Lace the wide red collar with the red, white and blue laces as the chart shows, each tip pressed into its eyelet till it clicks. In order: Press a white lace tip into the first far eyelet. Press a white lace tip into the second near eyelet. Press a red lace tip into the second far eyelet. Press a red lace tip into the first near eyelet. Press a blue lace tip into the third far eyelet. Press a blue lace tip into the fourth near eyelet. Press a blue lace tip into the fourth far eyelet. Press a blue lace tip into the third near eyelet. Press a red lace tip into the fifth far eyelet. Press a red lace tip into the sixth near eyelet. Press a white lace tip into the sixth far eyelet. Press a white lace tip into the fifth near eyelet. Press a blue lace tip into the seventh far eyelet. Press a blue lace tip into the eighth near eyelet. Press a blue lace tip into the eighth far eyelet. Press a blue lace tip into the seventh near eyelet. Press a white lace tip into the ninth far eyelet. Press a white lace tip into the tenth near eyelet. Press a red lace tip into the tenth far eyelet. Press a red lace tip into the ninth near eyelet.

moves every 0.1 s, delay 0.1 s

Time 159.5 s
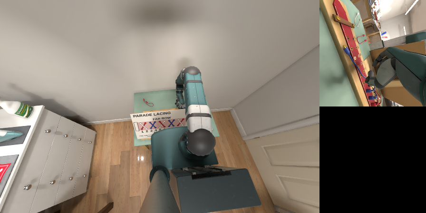C563 R542723360467587464537477410008t517530607i518564608m507543574e542611353 E494563

R517512505506517481500
R510511503504511488500
R505506502
R501502501
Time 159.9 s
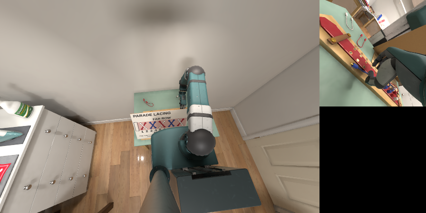C563 R550728362483596477511479403008t517530607i518564608m507543574e547609353 E494563

R500500500500500500500
hold
R501501500t500505500i501495500
R506508501500502500500
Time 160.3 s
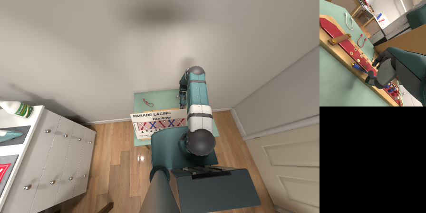C563 R550728363483596477510479403008t517530607i518564608m507543574e547610353 E494563

R511516502500503500500i500495500
R511519502500503500500i500495500
R507518502500502500500i500495500
R503512501t500501500i501494500
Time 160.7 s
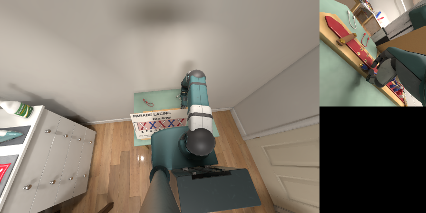C563 R553735363482596477507478403000t517535607i518557608m507543574e550616352 E494563

R500506500t500502499i501494499
R500502500t500503500i501495499
Rt500503500i500495499
Rt500503500
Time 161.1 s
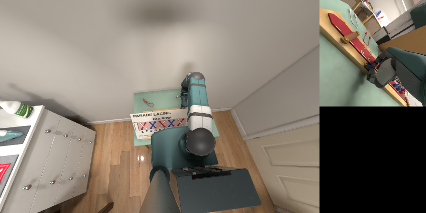C563 R554737364482596478506479403000t517537606i519552608m507543574e551620352 E494563

Rt501504500i501496498
Rt501501499i501498498
Rt501504498i501495497m500500498
Rt501507496i501493495m500500497
